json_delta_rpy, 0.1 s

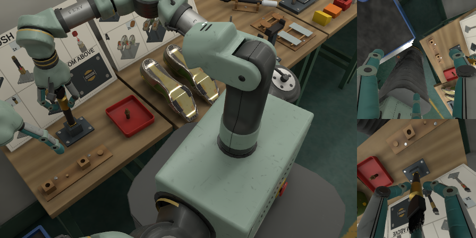R 556 -14 146, 0 0 -100, 96 29 0, 31, tips 0 -22 147, 21 12 146, -21 13 146. L 386 219 308, -1 -1 -100, 97 -23 0, 142, tips 0 82 147, 71 -41 147, -71 -41 146. Base. Camera -93 349 895, 36 -51 -78, -83 -56 -1

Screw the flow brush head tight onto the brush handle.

{"right": {"grip": 0.16, "thumb": {"thumb_x": 0.0, "thumb_y": 3.0, "thumb_z": 0.0}}}
